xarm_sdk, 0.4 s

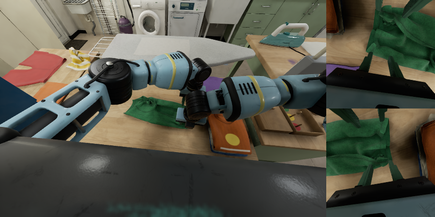R 402 -84 849, 17 -2 -99, -9 -100 0, 44. L 516 -94 849, -7 1 -100, 10 100 0, 44. Base. Head 6 57. Camera 168 7 1331, 54 5 -84, 10 -100 0
right.set_servo_cartesian([402.4, -83.8, 849.2, 179.8, -9.9, -5.4])
right.set_gripper_position(343)
left.set_servo_cartesian([515.7, -94.0, 849.4, 180.0, -4.2, 174.5])
left.set_gripper_position(339)
base.move(0.0, 0.0, 0.0)
head.move(5.7, 57.3)

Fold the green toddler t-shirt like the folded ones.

right.set_servo_cartesian([402.4, -83.7, 836.2, 179.8, -9.9, -5.4])
left.set_servo_cartesian([515.1, -96.1, 836.3, 179.9, -3.7, 174.0])
